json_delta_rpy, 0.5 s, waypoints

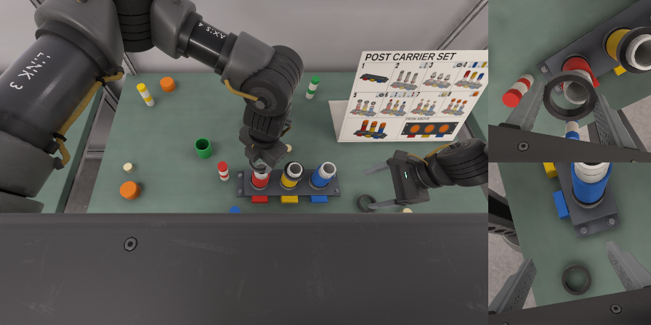R 297 -349 129, 4 43 -90, 100 -8 0, 85. L 364 -44 165, 0 0 -100, -70 -71 0, 57. Base. Camera 109 -1 714, 42 0 -91, 0 -100 0

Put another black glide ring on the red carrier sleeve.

{"right": {"position": {"x": -13.3, "y": -46.8, "z": -75.6}, "rotation": {"roll": -5.4, "pitch": 0.3, "yaw": 0.1}}, "left": {"position": {"x": -10.9, "y": -7.2, "z": -5.1}, "rotation": {"roll": -0.5, "pitch": 0.1, "yaw": 0.0}, "grip": 0.43}, "base": {"forward": -0.1, "left": 0.0, "turn_left": 0.0}}
